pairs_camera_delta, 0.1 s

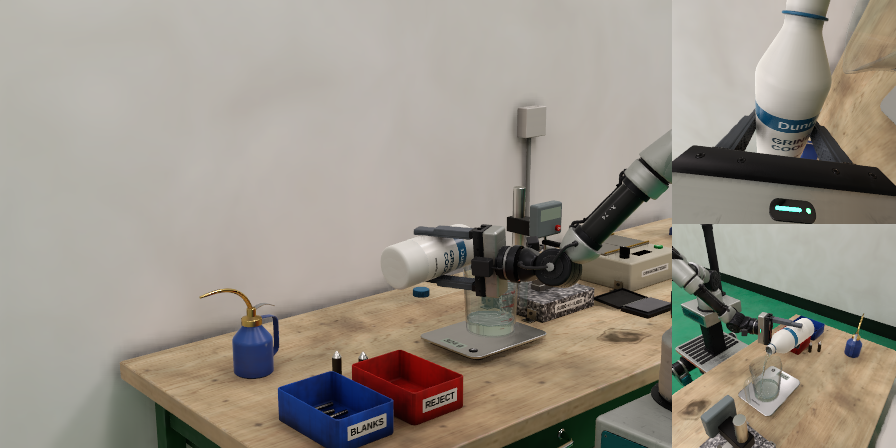R 171 59 1823, -84 -7 54, 9 96 28, 84. Camera 689, -2 -97 -23

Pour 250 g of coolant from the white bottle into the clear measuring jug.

position x=+1 y=-2 z=-1 rotation rx=+0.0 ry=-0.1 rz=+0.2 grip=-10
